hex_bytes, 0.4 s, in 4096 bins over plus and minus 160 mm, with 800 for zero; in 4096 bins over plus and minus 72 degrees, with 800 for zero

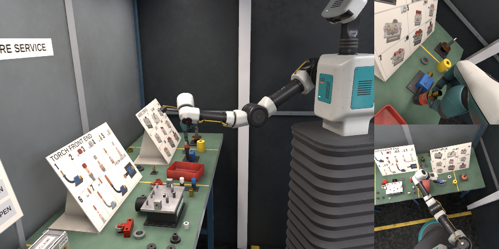R -21 447 1358, 3 100 3, 6 -3 100, 2, tips 16 35 124, 16 58 125, 7 45 63, -10 42 56, -22 42 51. Base. Camera 600, -1 27 96, 100 4 0

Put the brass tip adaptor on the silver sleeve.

8037FF7FB8057F791AFF8800800800800800800800800800800800800800800800800800800
